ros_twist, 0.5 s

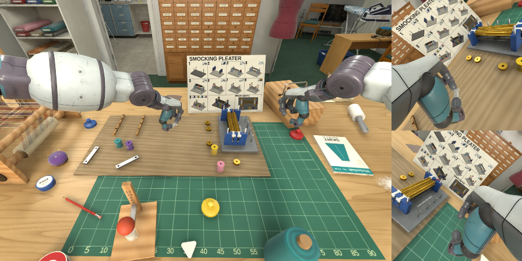R 737 -358 164, 0 0 -100, 98 18 0, 18, tips 24 31 134, 25 85 135, 8 54 92. L 785 99 92, -1 0 -100, -86 50 1, 10, tips 24 -36 133, 26 -78 135, 9 -54 82. Base. Head 0 41. Camera 193 0 584, 75 0 -66, 0 -100 0

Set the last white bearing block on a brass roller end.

right_twist: {linear: {x: 0.000, y: 0.000, z: 0.000}, angular: {x: 0.00, y: 0.00, z: 0.00}}
right_gripper: {position: 0.018}
right_thumb: {thumb_x: 0.000, thumb_y: 0.000, thumb_z: 0.000}
right_index: {index_x: 0.000, index_y: 0.000, index_z: 0.000}
right_middle: {middle_x: 0.000, middle_y: 0.000, middle_z: 0.000}
left_twist: {linear: {x: 0.096, y: -0.205, z: 0.035}, angular: {x: 0.00, y: 0.00, z: 0.46}}
left_gripper: {position: 0.006}
left_thumb: {thumb_x: 0.000, thumb_y: 0.000, thumb_z: 0.000}
left_index: {index_x: 0.000, index_y: 0.000, index_z: 0.000}
left_middle: {middle_x: 0.000, middle_y: 0.000, middle_z: 0.000}
cmd_vel: {linear: {x: 0.000, y: 0.000}, angular: {z: 0.000}}
head: {pan: 0.00, tilt: 0.00}
